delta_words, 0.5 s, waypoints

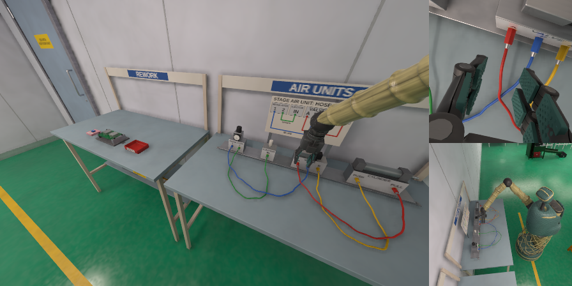R 451 470 568, 4 99 14, 90 2 -44, 46. Base. Camera 600, 0 54 84, 100 0 0

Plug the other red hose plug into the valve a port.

R left 45 up 54 near 91 tipaway 9 tipright 3 open 18
